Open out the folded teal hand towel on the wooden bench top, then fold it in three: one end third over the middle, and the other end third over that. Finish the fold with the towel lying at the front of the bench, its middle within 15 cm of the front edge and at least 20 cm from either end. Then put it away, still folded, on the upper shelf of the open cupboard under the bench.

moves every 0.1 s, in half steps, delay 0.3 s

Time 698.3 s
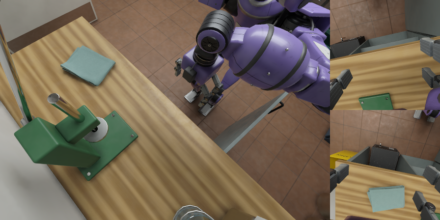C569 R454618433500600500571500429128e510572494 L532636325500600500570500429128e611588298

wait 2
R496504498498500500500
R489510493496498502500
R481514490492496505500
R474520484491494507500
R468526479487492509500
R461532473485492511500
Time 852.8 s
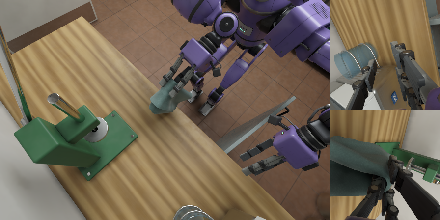C569 R513632321439559447455419462002e493577413 L576636257453581465565558548036e682608304

hold
hold
hold
hold
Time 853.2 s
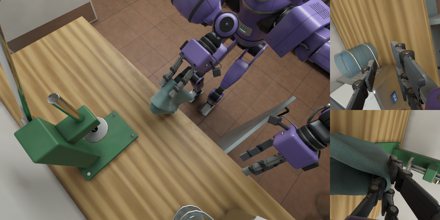C569 R513632321439559447455419462002e493577413 L576636257453581465565558548036e682608304

hold
hold
hold
hold
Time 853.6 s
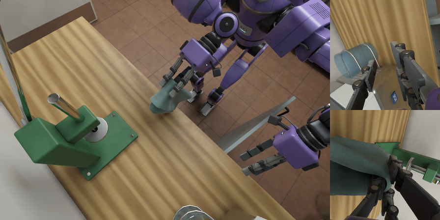C569 R513632321439559447455419462002e493577413 L576636257453581465565558548036e682608304

hold
hold
hold
hold
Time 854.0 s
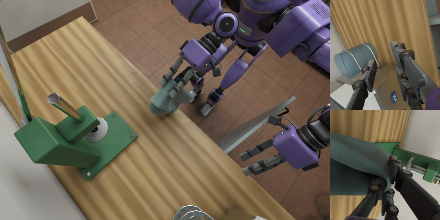C569 R513632321439559447455419462002e493577413 L576636257453581465565558548036e682608304

hold
hold
hold
hold
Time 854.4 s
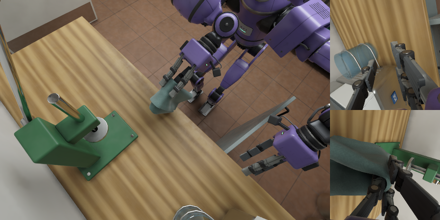C569 R513632321439559447455419462002e493577413 L576636257453581465565558548036e682608304

hold
hold
hold
hold
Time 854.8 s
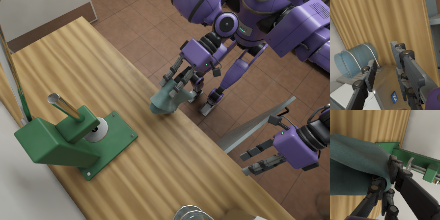C569 R513632321439559447455419462002e493577413 L576636257453581465565558548036e682608304

hold
hold
hold
hold
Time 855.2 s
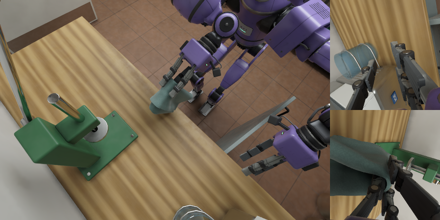C569 R513632321439559447455419462002e493577413 L576636257453581465565558548036e682608304

hold
hold
hold
hold
hold
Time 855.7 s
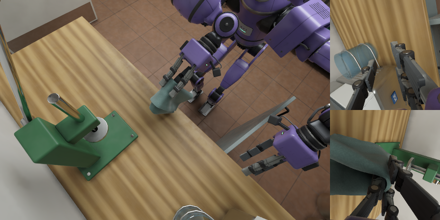C569 R513632321439559447455419462002e493577413 L576636257453581465565558548036e682608304

hold
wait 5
R505508493
R511516485498502498500
R518528476498504496500
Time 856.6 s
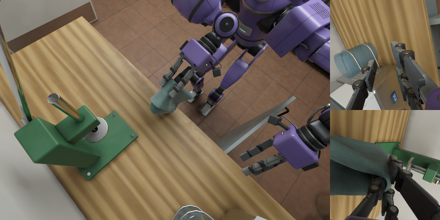C569 R513632321439559447455419462002e493577413 L576636257453581465565558548036e682608304

R523538470498506496500
R527544465496506496500
R527544463496506496500
R525544466495508494500e523524450
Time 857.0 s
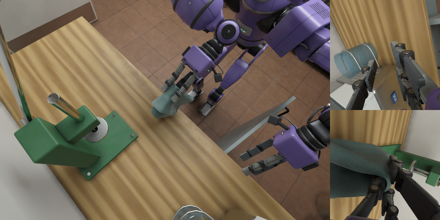C569 R516638317438559448453420464002e495580405 L576636257453581465565558548036e682608304

R525542466495508494500e524526452
R523542472493508495500e520528458
R522542476491510493500
R520544480491510493500
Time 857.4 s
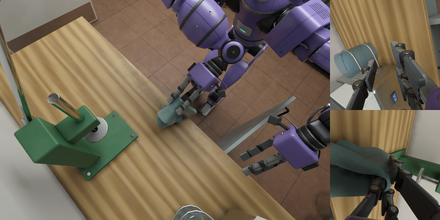C569 R521646310438560450448420469002e499585397 L576636257453581465565558548036e682608304

R520542482491510493500
R521540484493510495500
R519540488
R520538494502498504500
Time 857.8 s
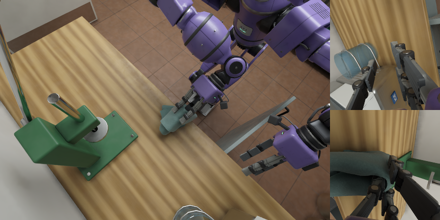C569 R526656305437560451443421477001e503591388 L576636257453581465565558548036e682608304

R518536502509492509500
R518534504513490511500
R518532504513488511500
R514526505511490509500
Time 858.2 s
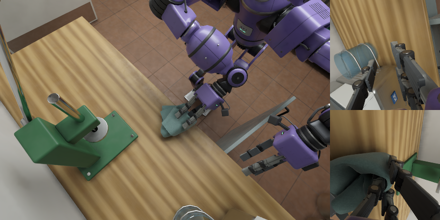C569 R530664303436560452443421478001e507598382 L576636257453581465565558548036e682608304

R510518503509494507500
hold
hold
R500502502502498500500
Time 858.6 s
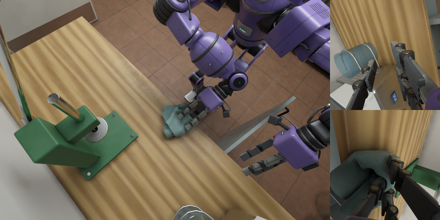C569 R534670303434558452452419467001e511600377 L576636257453581465565558548036e682608304

hold
hold
R500504500
R500502500500500498540
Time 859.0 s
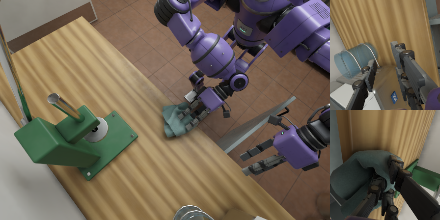C569 R534671304434558452453419466001e511600377 L576636257453581465565558548036e682608304

R500500500500500498540
R498496498502500500540
R496492496502500500540
R496488496500500500540e502488502
R494486497500500500540e500484504
R496486496500500500526
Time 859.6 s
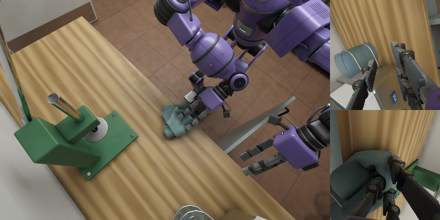C569 R534670303435559452453419465011e511600377 L576636257453581465565558548036e682608304

R496484496
R500486502500502500500
R513488511500504500500
R524490520
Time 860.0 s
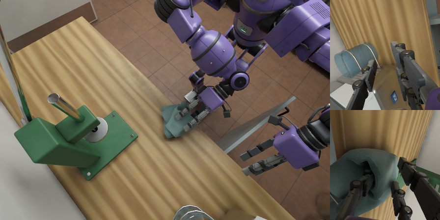C569 R533667302434558452453419465046e511597378 L576636257453581465565558548036e682608304

R530490525498504502500
R533492529498506502500
R533494531498506502500
R533496533498506502500e531480485
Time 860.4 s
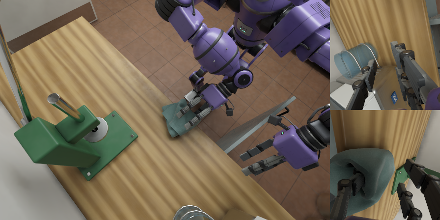C569 R535665305434558453453419466067e512596378 L576636257453581465565558548036e682608304

R530502537498510502500e539466484
R528506544498512504500e545468482
R527510548498512504500e546472482
R523514548500512504500e545474484
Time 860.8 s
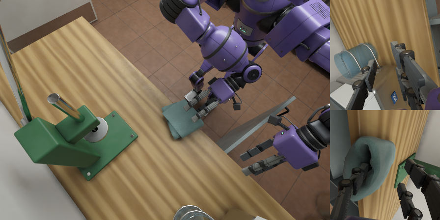C569 R542663311431556455452417470068e517594375 L576636257453581465565558548036e682608304

R514520543500510504500e541478486
R505526536498508502500e537482489
R497530530498506502500e531492489
R494532525500504504500e523506488
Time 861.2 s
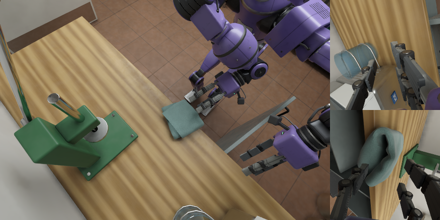C569 R548666323425553461453415475068e529586371 L576636257453581465565558548036e682608304

R494526519500504502500e509512491
R495518513
R497508506500502500500
hold
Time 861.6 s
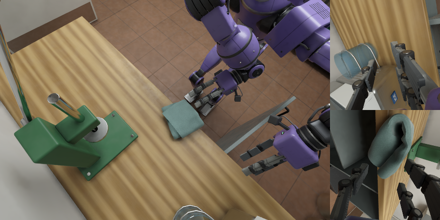C569 R548671328422551463454414478068e534586369 L576636257453581465565558548036e682608304

hold
hold
R496502504499500506500e516498495
R491504509495500513500e531496489
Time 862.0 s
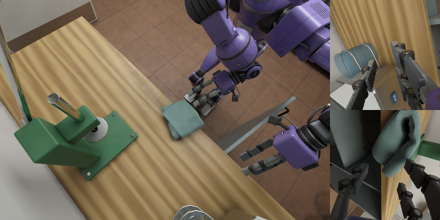C569 R547674330422551464454414479068e534587368 L576636257453581465565558548036e682608304

R483506512492498519500e547494486
R473506511488498525500e545502484
R468506503490500523500
R469502493492500519500
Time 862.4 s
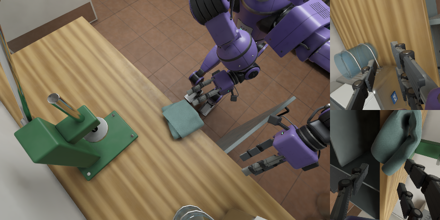C569 R545675332418542462462409482068e540586366 L576636257453581465565558548036e682608304

R471500489495500513500
R473500488497500506500
R473500488
R475498488
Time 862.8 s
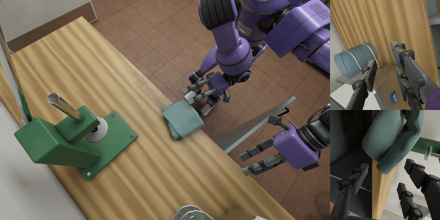C569 R539675331413528459474404488068e544589364 L576636257453581465565558548036e682608304

R479494490500500502500
R487490493
R493484495
R498480496
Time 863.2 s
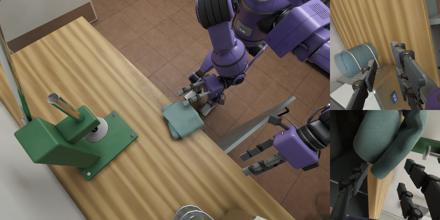C569 R533675329412526459477403489068e541589365 L576636257453581465565558548036e682609304

R498480498
R500482496
R500480496
R500480496
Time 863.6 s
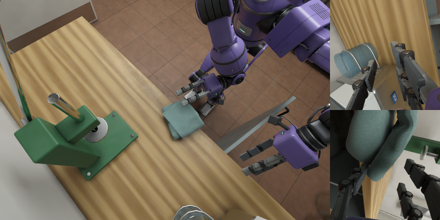C569 R532671328412526459477403489068e540585366 L576636257453581465565558548036e682608304

R500486496
R500490498
hold
hold
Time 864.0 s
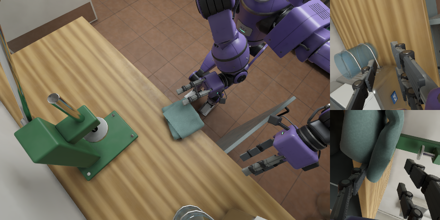C569 R532667327412526459477403489068e540582368 L576636257453581465565558548036e682608304

hold
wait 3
R500496496498500502500
R499490492496500504500
R497484488495500509500
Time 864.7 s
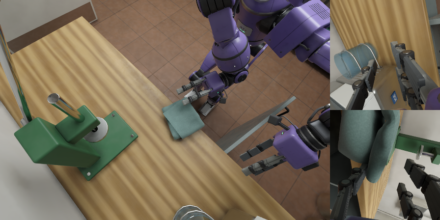C569 R532666327412526459477403489068e540582368 L576636257453581465565558548036e682608304

R494482482493500513500
R490486479493500513500
R486492477495500511500
R480498480497500508500
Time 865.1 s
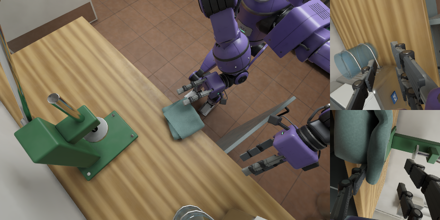C569 R531664324411519459483402492068e542582367 L576636257453581465565558548036e682608304

R480502482
R485504485e502502498
R489502491
R495502494
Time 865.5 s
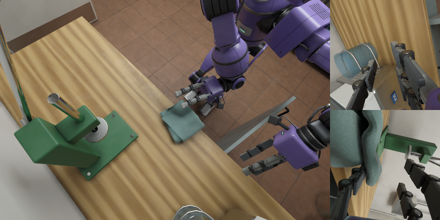C569 R527663320410512458489401495068e543584366 L576636257453581465565558548036e682608304

hold
hold
hold
hold
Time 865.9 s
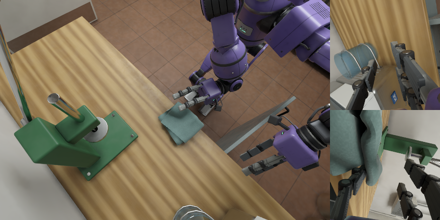C569 R526663318410512458489401495068e543584366 L576636257453581465565558548036e682608304

R502500502500500500468
R504500504
R509502507500500498500
R513504509502500496500
R515504509502502496500
R515502507502502496500
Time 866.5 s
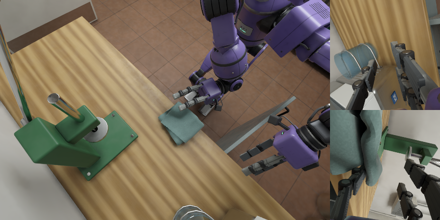C569 R526663319410512458489401495068e543584366 L576636257453581465565558548036e682608304

R515500507501500494500
R513496507503500494500
R509496507503500494500
R506498503
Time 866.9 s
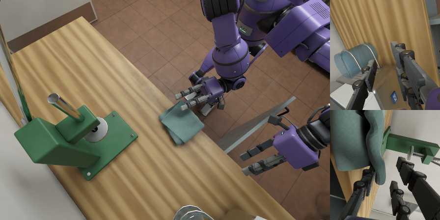C569 R529664320410516459486401494036e544583366 L576636257453581465565558548036e682608304

hold
hold
R500500500
hold
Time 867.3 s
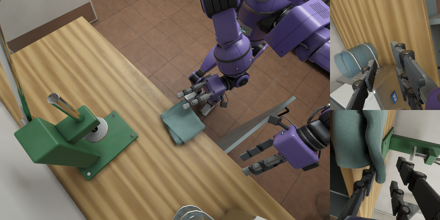C569 R532663322411520459481402492036e543582367 L576636257453581465565558548036e682608304

hold
R500504500500500498464
R500508500
R500514500502500500500
R500518500
R500516498
